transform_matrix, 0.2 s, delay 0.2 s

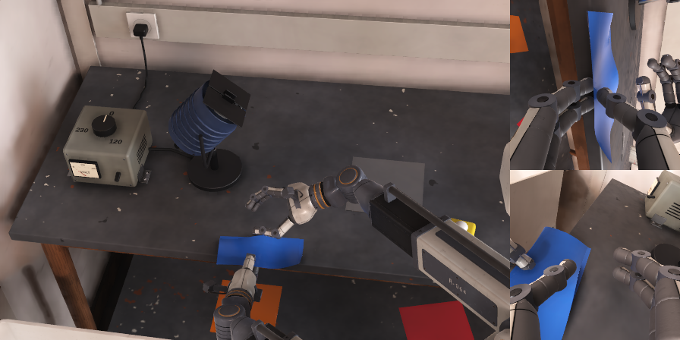R 713 -24 64, 53 73 -43, 84 -42 34, 40, tips 0 -29 145, 12 28 146, -12 28 146. L 644 44 9, 66 -62 -42, 21 -38 90, 0, tips 0 10 147, 12 -8 149, -12 -6 148. Camera -282 581 1453, 59 -36 -73, -57 -82 -6
right matrix: -0.066 0.843 0.535 0.713 0.548 -0.417 0.725 -0.024 0.834 0.341 -0.434 0.064; gripper: 0.040; thumb: 0.000 -0.029 0.145; index: 0.012 0.028 0.146; middle: -0.012 0.028 0.146
left matrix: 0.721 0.214 0.659 0.644 0.683 -0.385 -0.621 0.044 0.121 0.898 -0.424 0.009; gripper: 0.000; thumb: 0.000 0.010 0.147; index: 0.012 -0.008 0.149; middle: -0.012 -0.006 0.148

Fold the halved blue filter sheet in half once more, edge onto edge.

right matrix: -0.066 0.843 0.534 0.711 0.548 -0.416 0.725 -0.027 0.834 0.340 -0.435 0.064; gripper: 0.041; index: 0.012 0.028 0.147; middle: -0.012 0.028 0.147
left matrix: 0.689 0.230 0.688 0.646 0.715 -0.376 -0.590 0.042 0.123 0.897 -0.424 0.009; thumb: 0.000 0.002 0.144; index: 0.012 0.000 0.146; middle: -0.012 0.000 0.146
